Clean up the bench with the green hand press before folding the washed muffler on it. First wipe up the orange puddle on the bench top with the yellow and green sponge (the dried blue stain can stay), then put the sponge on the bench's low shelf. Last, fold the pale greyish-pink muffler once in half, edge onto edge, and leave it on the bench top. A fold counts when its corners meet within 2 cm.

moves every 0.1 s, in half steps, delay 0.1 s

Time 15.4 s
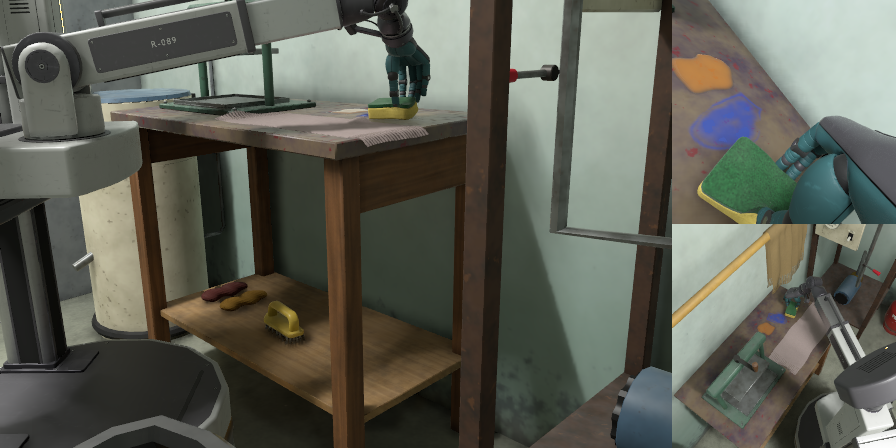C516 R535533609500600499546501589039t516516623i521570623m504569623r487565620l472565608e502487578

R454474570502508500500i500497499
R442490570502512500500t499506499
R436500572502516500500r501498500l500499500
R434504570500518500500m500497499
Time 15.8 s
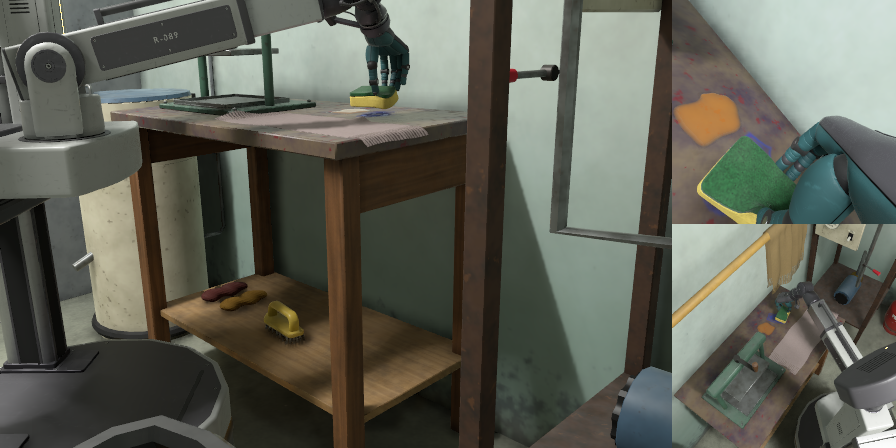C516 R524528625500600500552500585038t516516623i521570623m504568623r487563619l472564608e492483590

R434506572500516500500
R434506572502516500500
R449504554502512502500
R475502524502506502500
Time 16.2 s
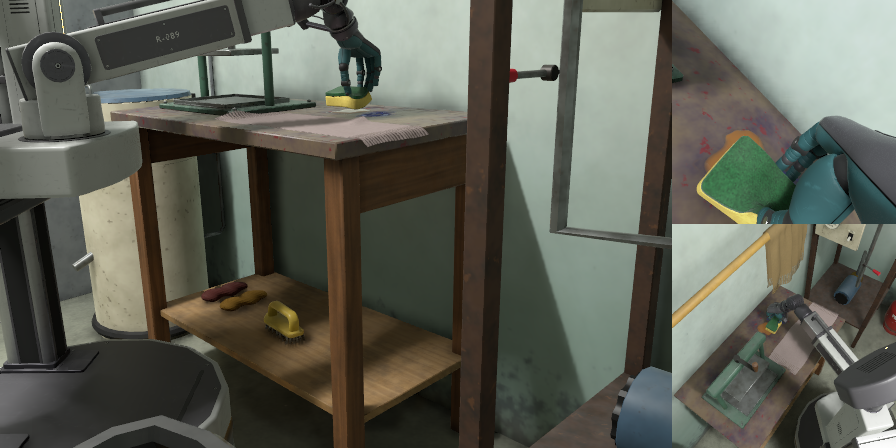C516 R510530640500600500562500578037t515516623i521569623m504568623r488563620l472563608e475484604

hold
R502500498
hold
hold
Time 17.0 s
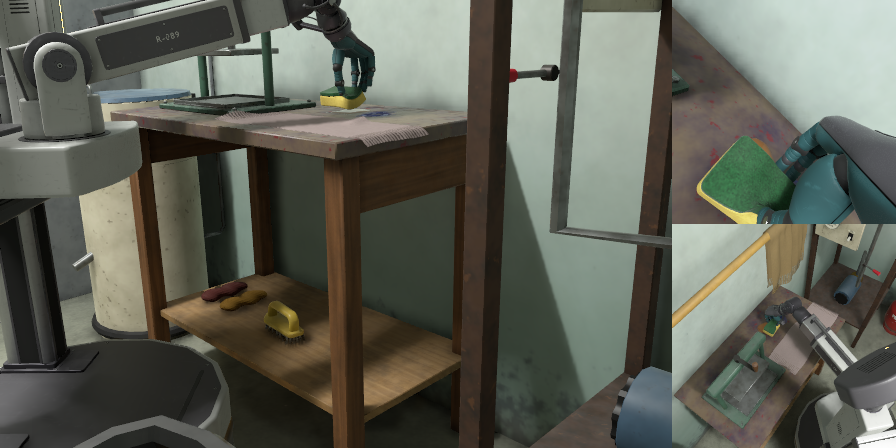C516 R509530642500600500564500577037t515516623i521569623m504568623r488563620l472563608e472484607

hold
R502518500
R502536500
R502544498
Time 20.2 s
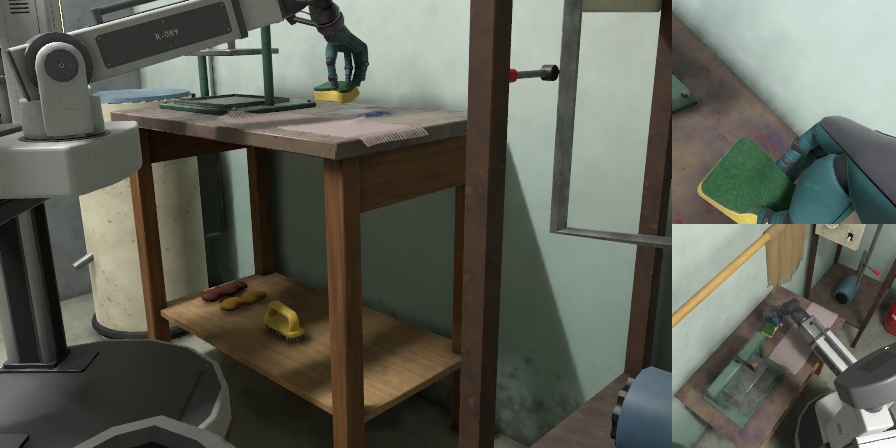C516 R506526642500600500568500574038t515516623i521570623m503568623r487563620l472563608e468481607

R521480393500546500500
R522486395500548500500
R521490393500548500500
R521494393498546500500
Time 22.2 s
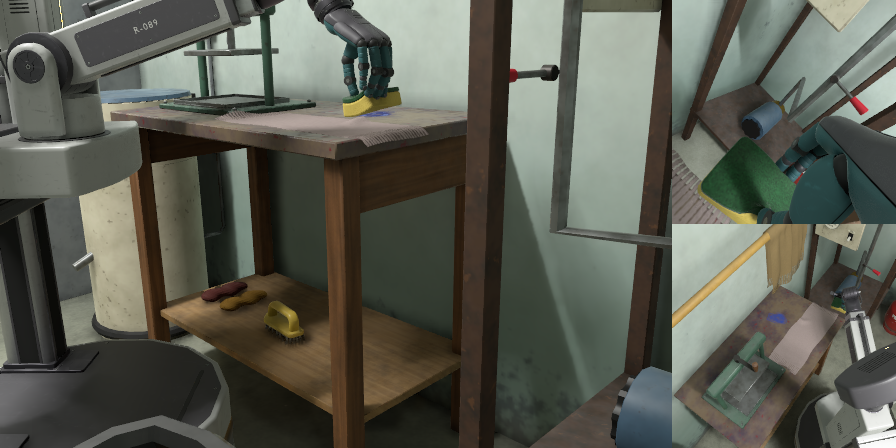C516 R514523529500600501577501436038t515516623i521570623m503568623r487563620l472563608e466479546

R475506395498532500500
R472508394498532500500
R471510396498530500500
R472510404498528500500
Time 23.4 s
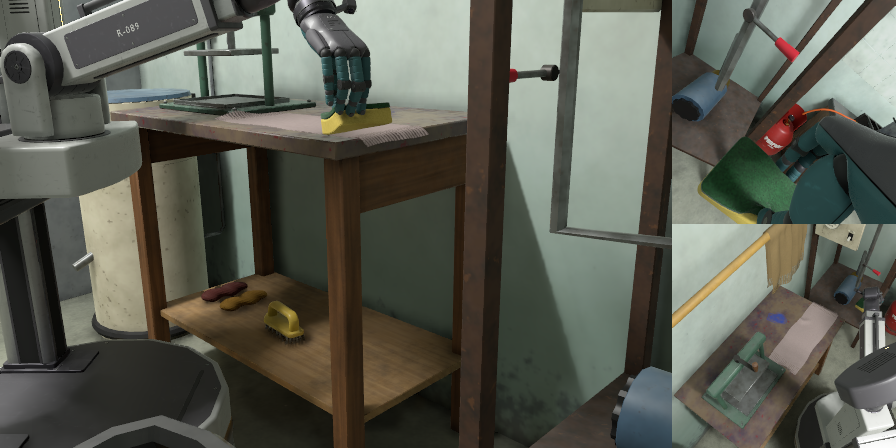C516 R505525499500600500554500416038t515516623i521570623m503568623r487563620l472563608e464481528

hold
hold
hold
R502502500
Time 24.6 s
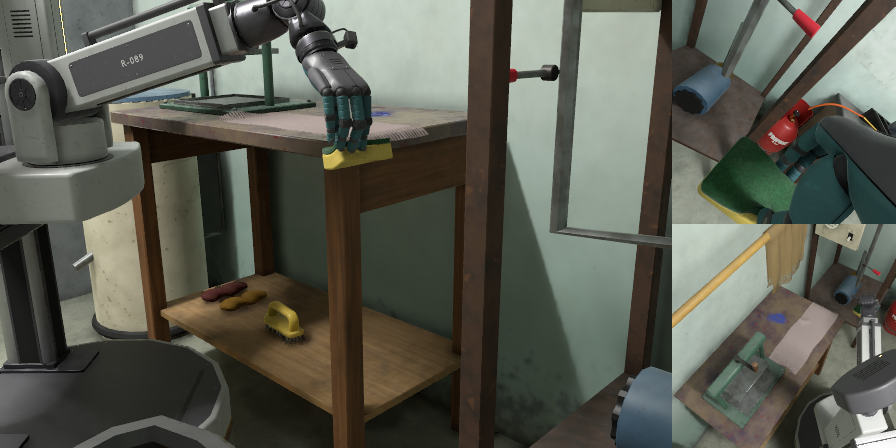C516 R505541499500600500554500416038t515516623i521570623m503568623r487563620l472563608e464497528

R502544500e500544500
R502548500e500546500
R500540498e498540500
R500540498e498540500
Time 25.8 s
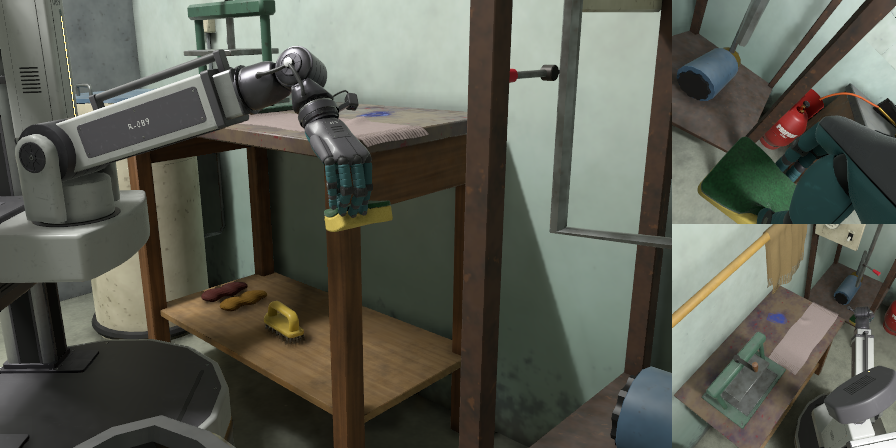C516 R505564499500600500554500416038t515516623i521570623m503568623r487563620l472563608e464520528

hold
hold
R506508499502498500500
R522542497506482499500
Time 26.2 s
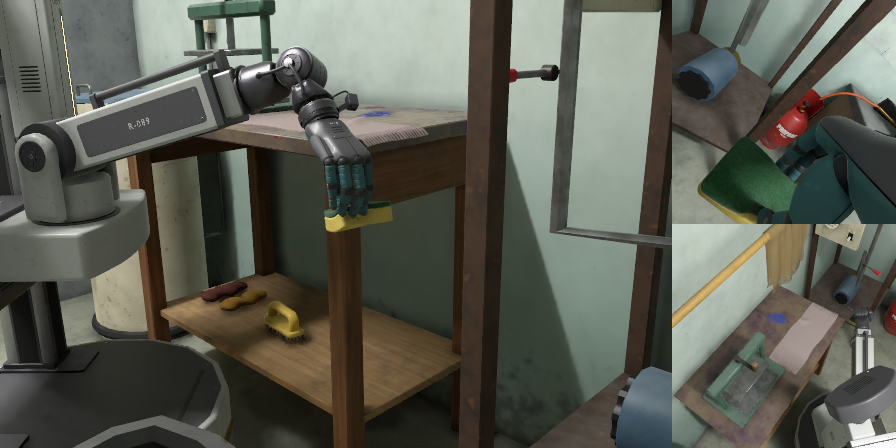C516 R505564499500600500554500416038t515516623i521570623m503568623r487563620l472563608e464520528

R540578495512464497500
R542600495516454497500
R534606497516452497500
R520608500516452497500
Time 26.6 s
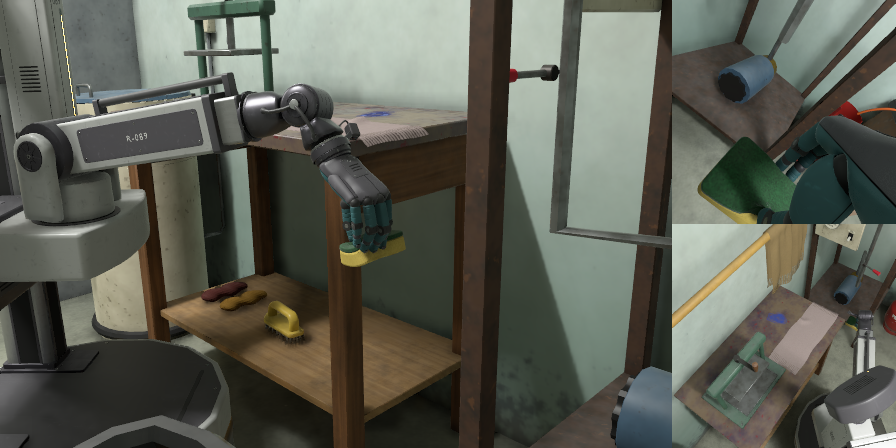C516 R512581499500600509574506433038t515516623i521570623m503568623r487563620l472563608e466530521

R507608505518452498500
R491606514518452498500
R479602523516454500500
R466596532515454503500
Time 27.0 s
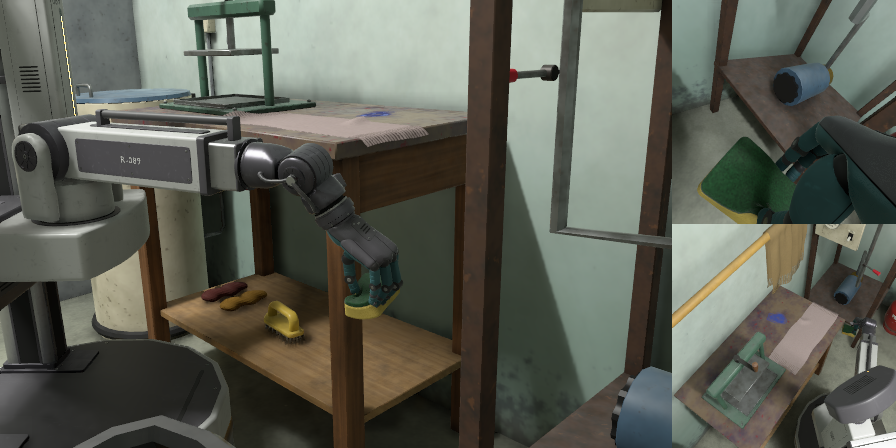C516 R512603502496598520593511464038t515516623i521570623m503568623r487563620l472563608e466548510

R458592540515454503500
R448588544513456503500
R444582541512458506500
R435578539512458508500
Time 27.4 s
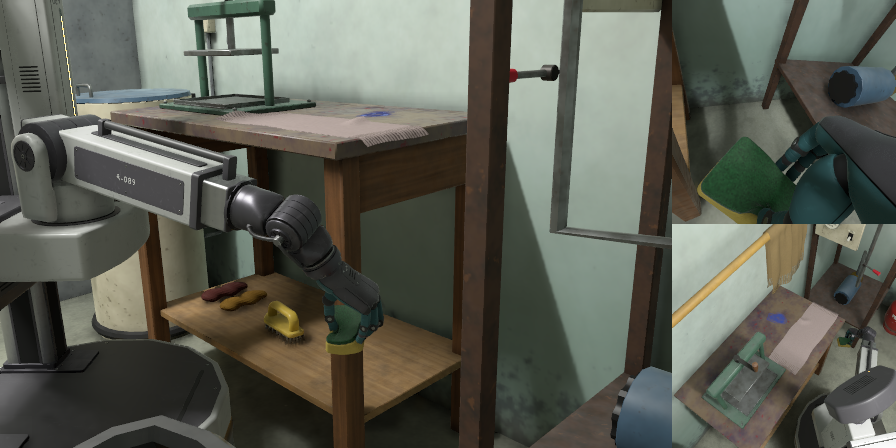C516 R501624511484595527599516501038t515516623i521570623m503568623r487563620l472563608e460568506

R433574538512460508500
R432572546513460505500
R437566557513460503500
R441560568515460501500
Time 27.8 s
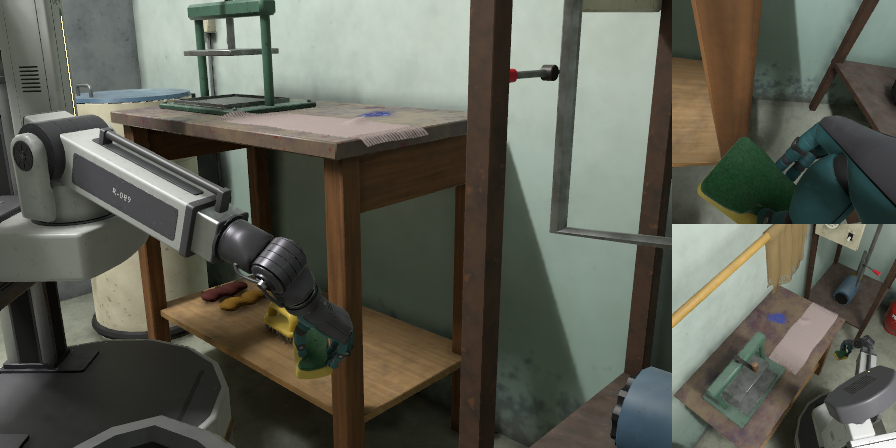C516 R488638520474592529595518527038t515516623i521570623m503568623r487563620l472563608e456578506

R443554574516462500500
R439550575517462502500
R435548574517462502500
R430544573519462502500
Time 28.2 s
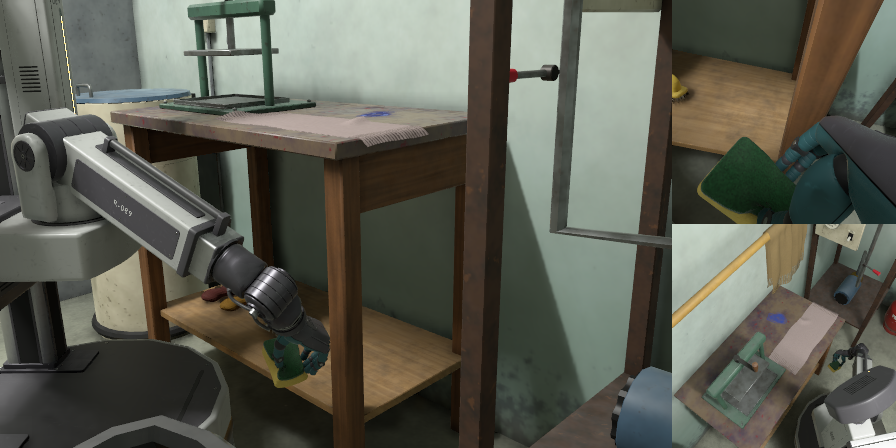C516 R473650537465588531581513557038t515516623i521570623m503568623r487563620l472563608e451592514

R432540573518464500500
R446530582521466495500
R462520597525468492500
R472512603526472490500
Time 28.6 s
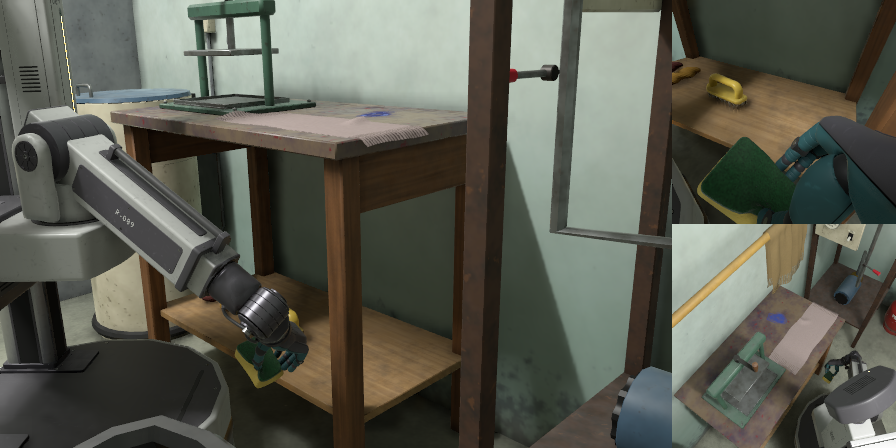C516 R462656552460585533567502574038t515516623i521570623m503568623r487563620l472563608e448600520

R474508606528474488500
R470504605530476489500
R468500603530476489500
R480494605529482485500
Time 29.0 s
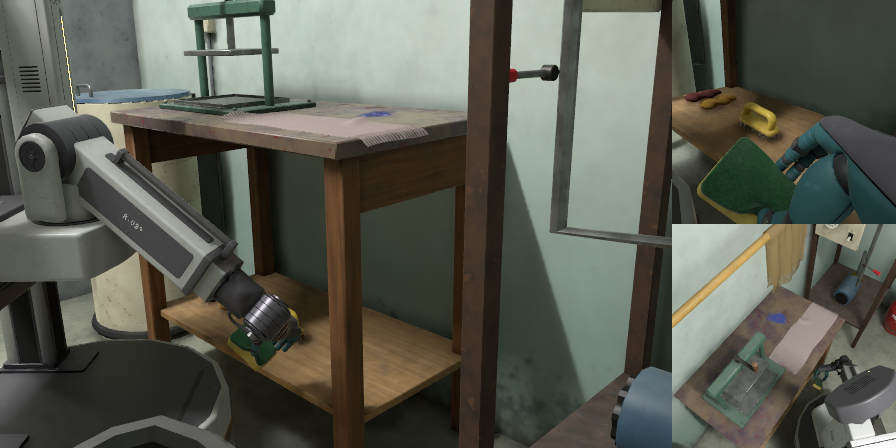C516 R455657578460581543549479585038t515516623i521570623m503568623r487563620l472563608e447609536

R497486605527488482500
R503482606525492482500
R509478605525494482500
R524476597518500480500
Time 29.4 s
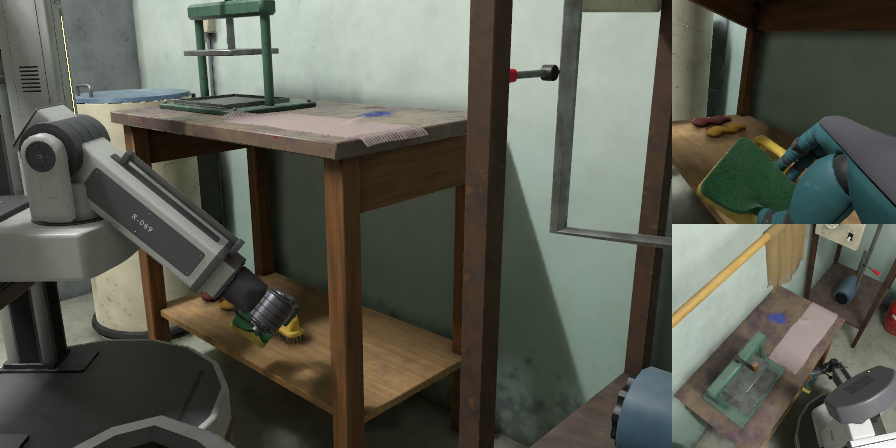C516 R456654600467578554538459583038t515516623i521570623m503568623r487563620l472563608e447612551

R542476589510508479500
R564474576499514478500
R579476562489518478500
R584488545475520481500
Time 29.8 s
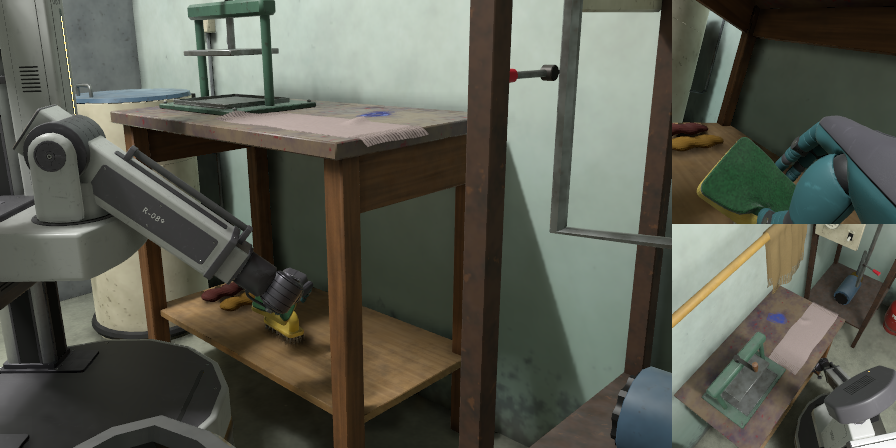C516 R467650615481581555536454581038t515516623i521570623m504568623r487563620l472563608e450609561

R580502527465520483500
R569518505454518486500
R554530484446514489500
R546530469443510490500
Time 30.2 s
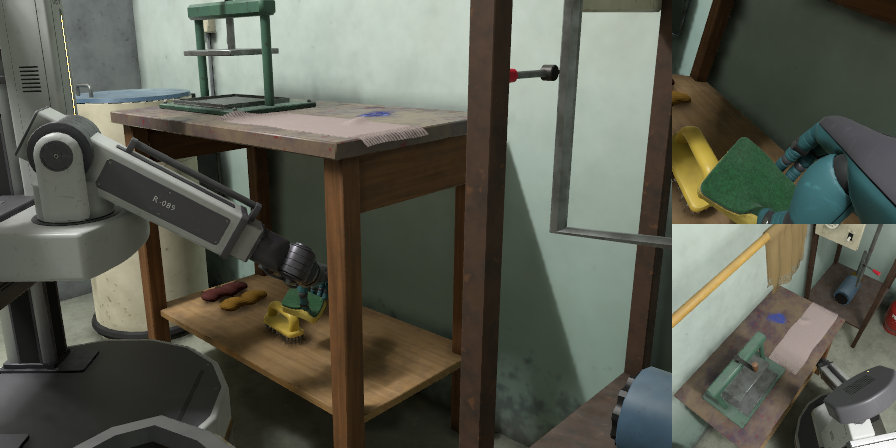C516 R484654617496596526543478588038t515516623i521570623m504568623r487563620l472563608e457599574

R541522464445508492500
R525510476464506494500
hold
hold
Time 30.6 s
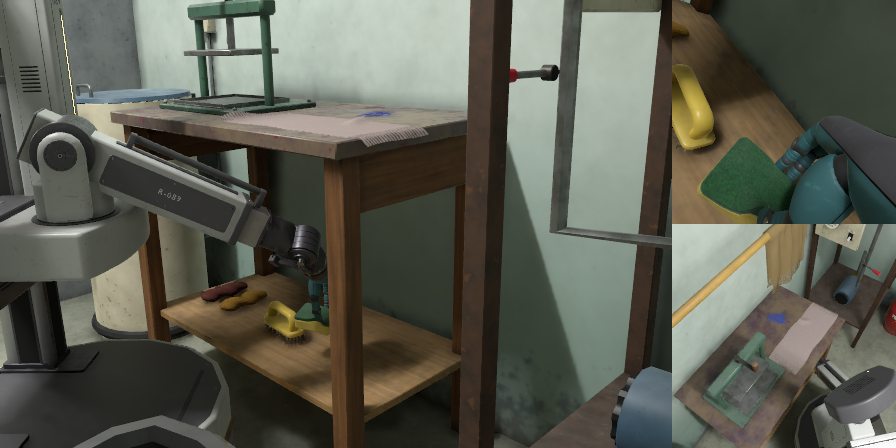C516 R489657611500600501546499589038t515516623i521570623m504568623r487563620l472563608e459595579

R502500500498500498500
hold
hold
R502538500
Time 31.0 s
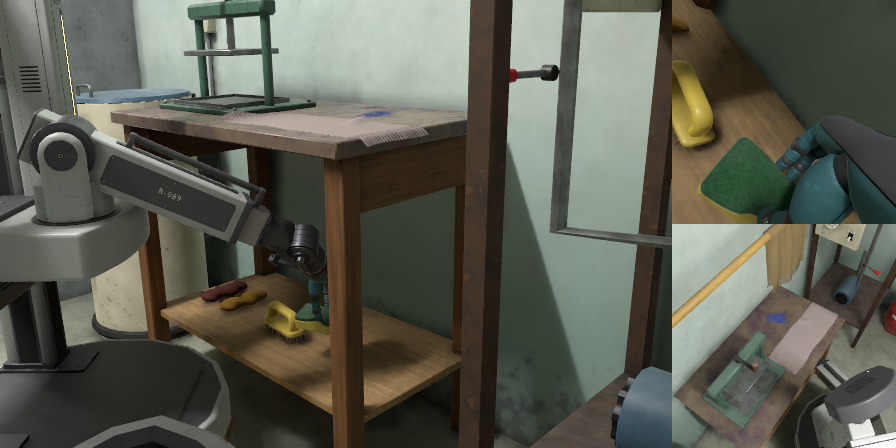C516 R489657611500600500546500589038t515516623i521570623m504568623r487563620l472563608e459594579

R502576500
R502586498
R500576498
R500560500
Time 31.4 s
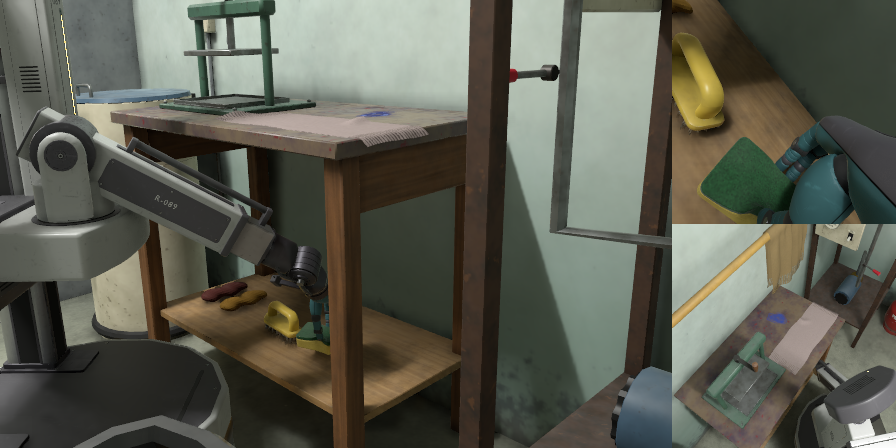C516 R489673611500600500546500589038t515516623i521570623m504568623r487563620l472563608e460608580

R500546500
R500538500
R500536498
R502524498
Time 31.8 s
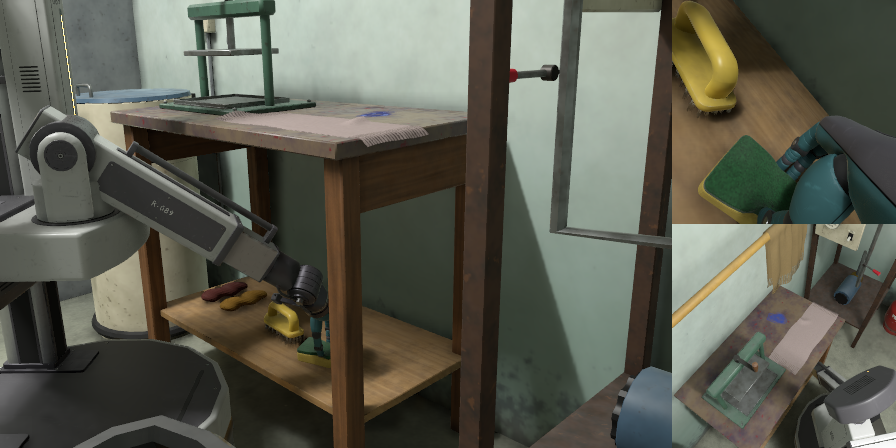C516 R489682611500600500546500589038t515516622i521570623m503568623r487564620l472563608e461616580

Rr500499500
hold
hold
hold
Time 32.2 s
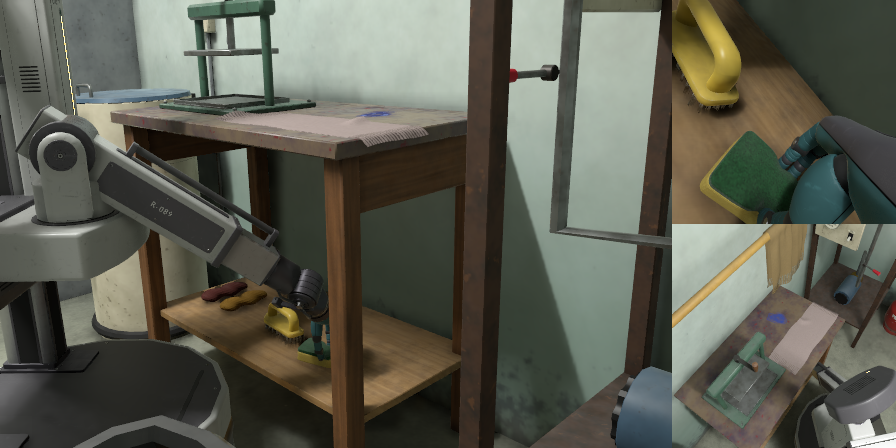C516 R490683611500600500546500589039t515516622i521570623m503568623r487564620l472563608e461617580

Rt500503500i500501500m500502500r500503500l500505500
Rt500494500i500512500m500514501r500515501l499514500
Rt500486500i500522499m501519501r500522501l498525497
Rt500486499i500521498m501523499r501526499l500521496
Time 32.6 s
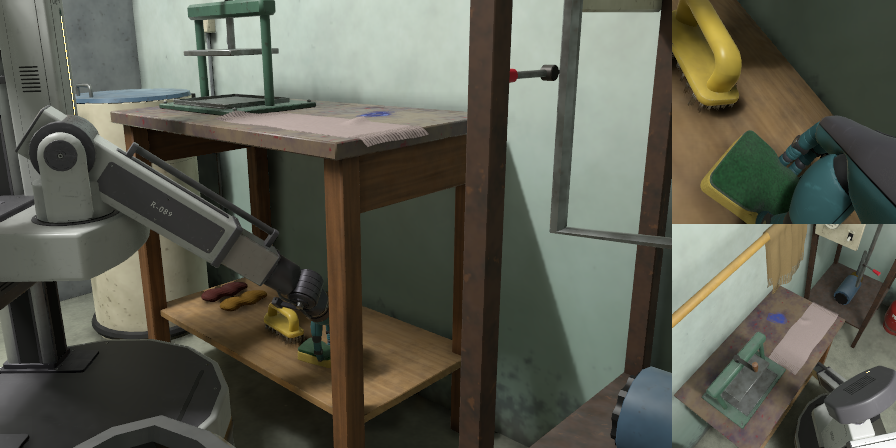C516 R489683611500600500546500589057t516509623i521582623m504580624r487578621l471577607e461617580

Rt499488499i500515498m500517498r501520498l501515496
R500502500t499492499i500506499m500509499r500511498l502509497
Rl501507497
R500498500t500501500l500504498
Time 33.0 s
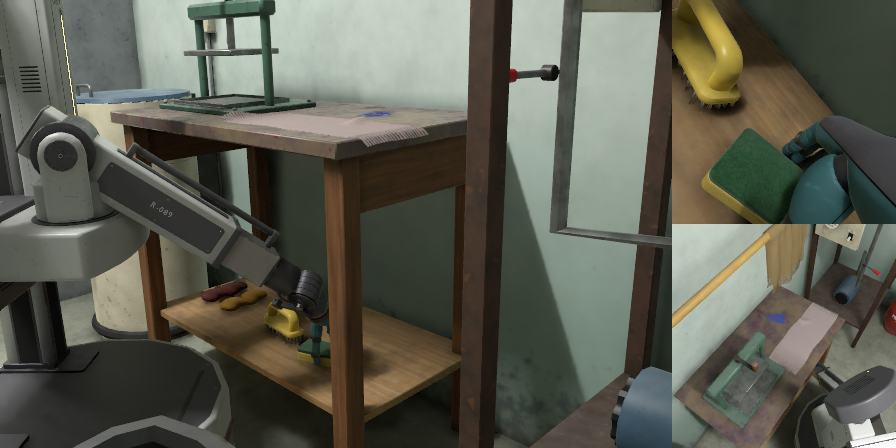C516 R489683611500600500546500589086t515496621i521596621m504596623r487597619l472594602e461617580

R500472500t500503501
R500436500
R491418496504498501500
R478418493509496504500l500499501
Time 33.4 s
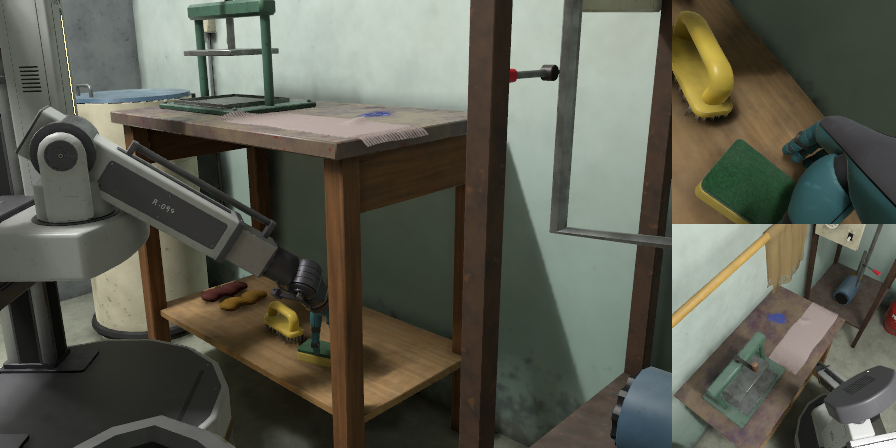C516 R489672611500600501545499589083t515498622i521596621m504596623r487597619l472595601e460608579

R451448484520492508500
R421484475532486513500l500500501
R409508461535484517500l500501500
R412516444529486520500
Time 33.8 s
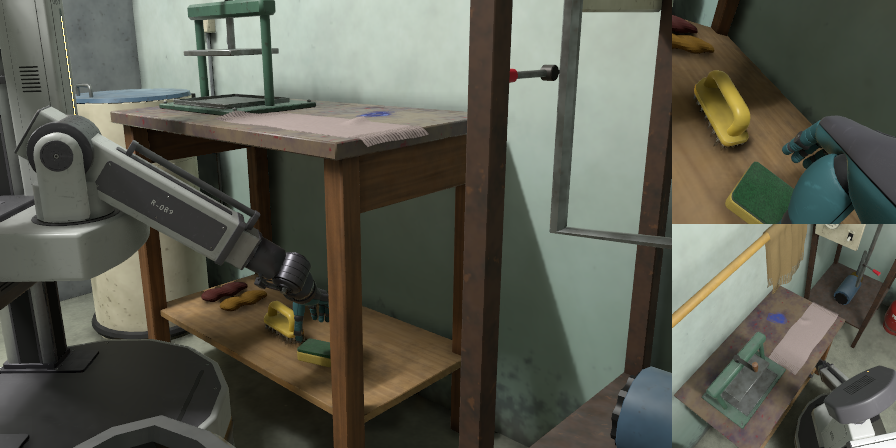C516 R476666608493598516539487591083t515498622i521596621m504596623r487597619l472595602e454605572

R427518428517490523500
R441520417507492523500
R457522407497498521500
R473524399486506521500
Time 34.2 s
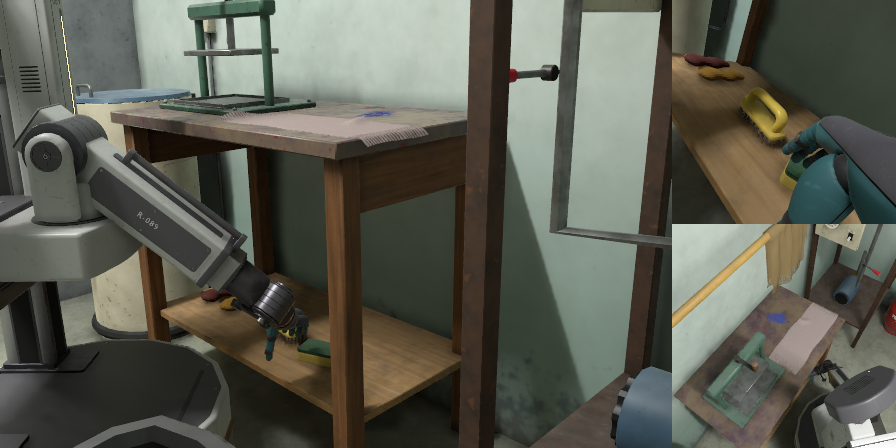C516 R461669593479594527536482592083t515498622i521596621m504596623r487597619l472595602e447611556

R483524395478512521500
R489522394474514520500
R496518392471520519500
R503516393469526519500r500499500
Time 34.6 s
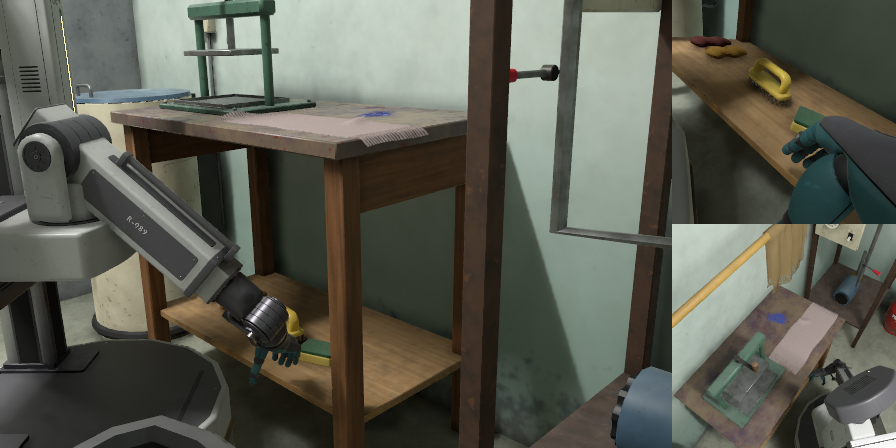C516 R457674568467593515548503587083t515498622i521596621m504596623r487597619l472595602e445611539

R509510393469534517500
R516502398471538515500
R531492407476546512500
R546484420479552509500
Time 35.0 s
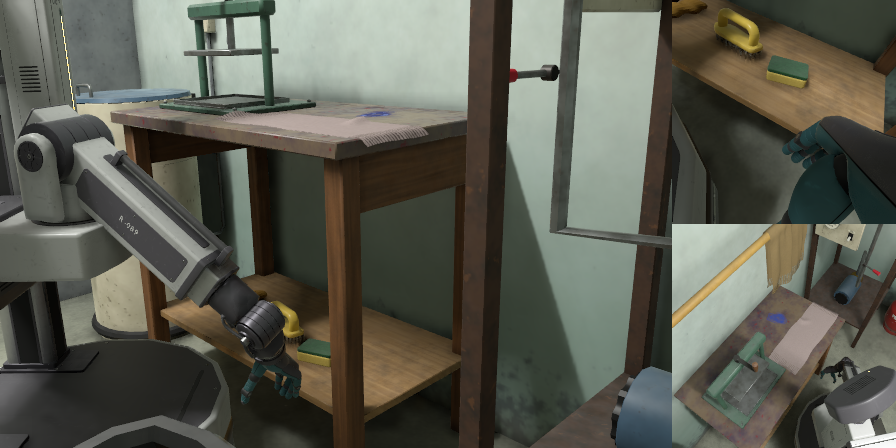C516 R459675549460591508566523572083t515498622i521596621m504596623r487596619l472595602e445609530

R556474428482556504500
R561470433484556500500
R569464440487556495500
R580458445490558490500
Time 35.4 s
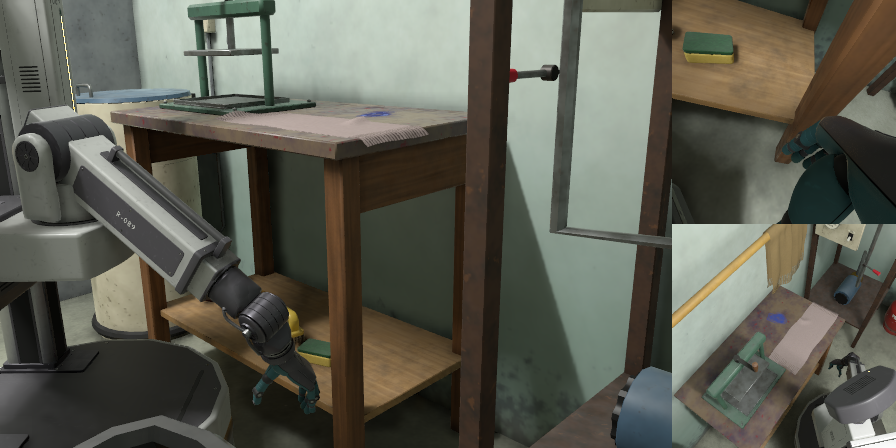C516 R470669534462591514588531536083t515498622i521596621m504596623r487596619l472595602e448603523

R582454447489558486500
R577454442487556487500
R570452437487556487500
R565450432485558487500
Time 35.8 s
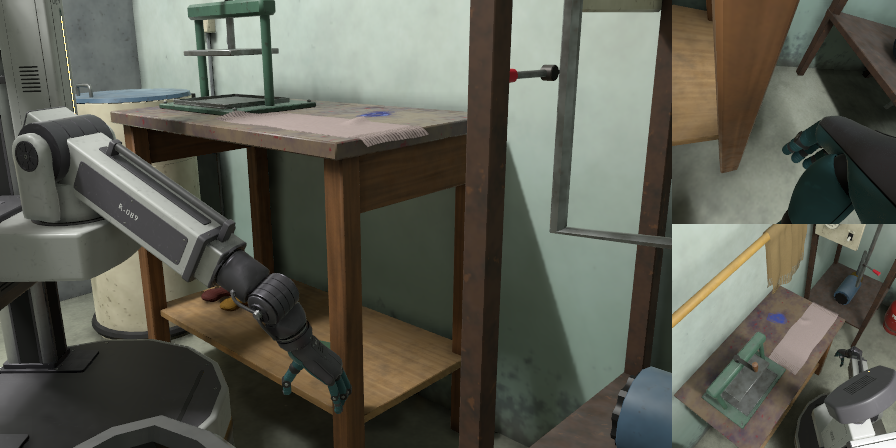C516 R487659522477595519597525495083t515498622i521596621m504596623r487596619l472595602e452594520

R554446431483556487500
R547444428483556487500
R539444426481556488500
R528442424479556490500
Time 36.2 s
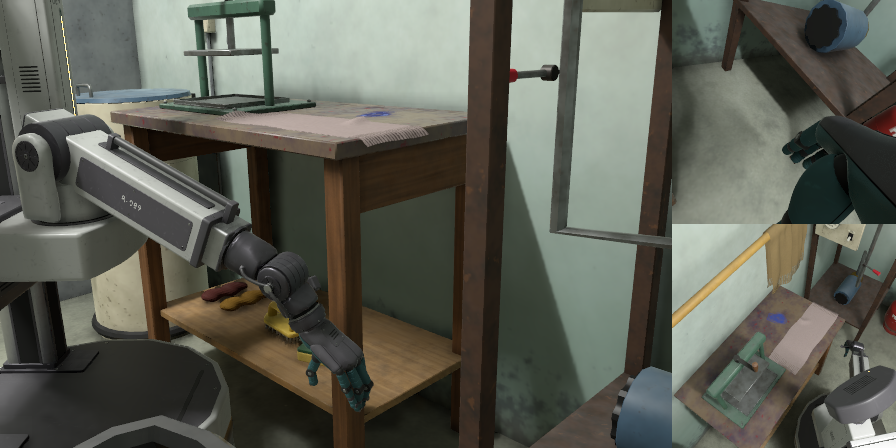C516 R498648507492599515588514454083t515498622i521596621m504596623r487596619l472595602e455586518

R516440423478556493500
R504440425479556497500
R500456447483542498500
R503482477
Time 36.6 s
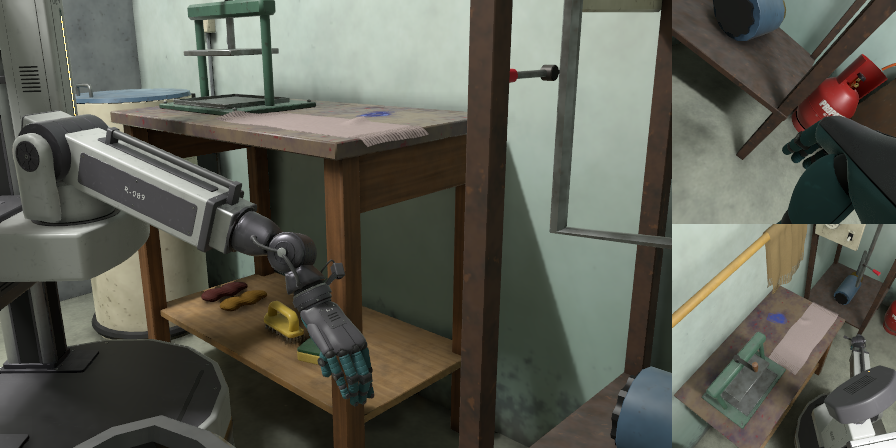C516 R501635491500600503563502422083t515498622i521596621m504596623r487596619l472595602e459578518

R503498495
hold
hold
R500498500
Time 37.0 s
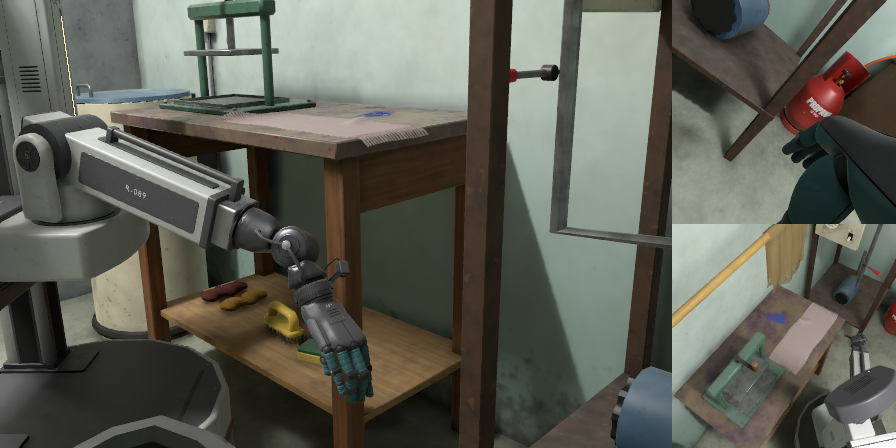C516 R501635489500600500560500420083t515498622i521596621m504596623r487596619l472595602e460576519

R500494500
R502486500e500488502
R502480500e500480500
R500472500e500470500
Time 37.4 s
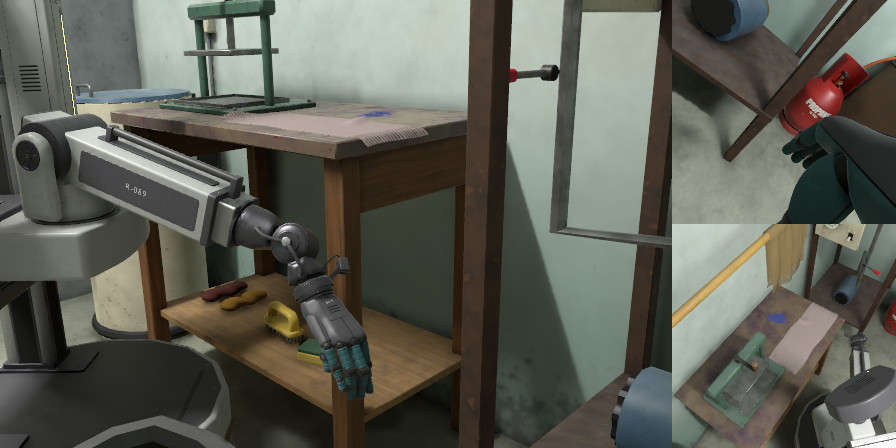C516 R501632489500600500560500420083t515498622i521596621m504596623r487596619l472595602e460575519

R500468498e500466500
R502462500e502462502
R502456500e500456502
R500450500e498452502
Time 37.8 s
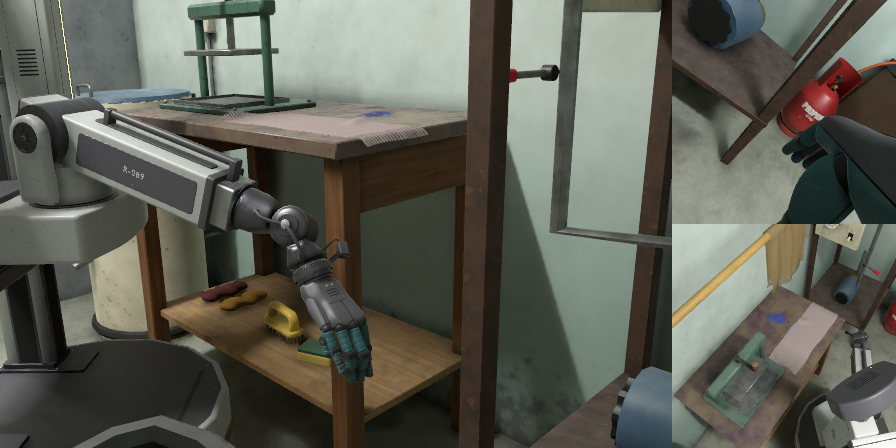C516 R501623489500600500560500420083t515498622i521596621m504596623r487596619l472595602e460566519

R500446500e498448500
R500454500e500454502
R502460500e500460500
R502458500e500458500
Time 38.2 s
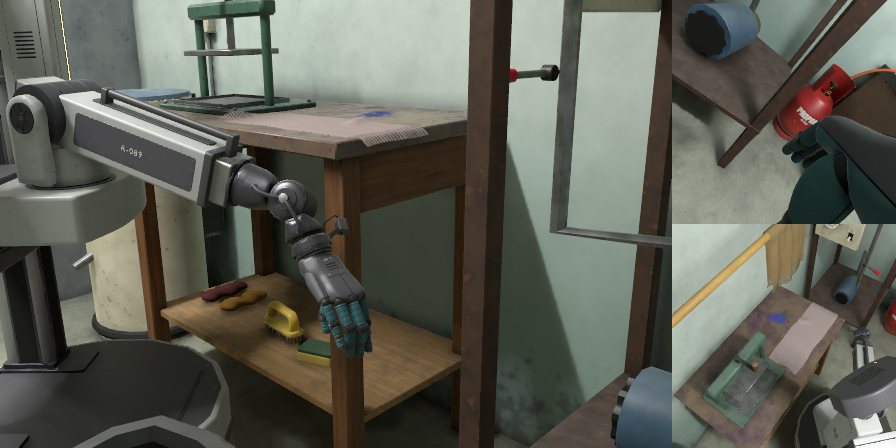C516 R501613489500600500560500420083t515498622i521596621m504596623r487596619l472595602e460555519

R502458500e500458500
R500458500e498458500
R500458500e498458500
R500456500e498456502
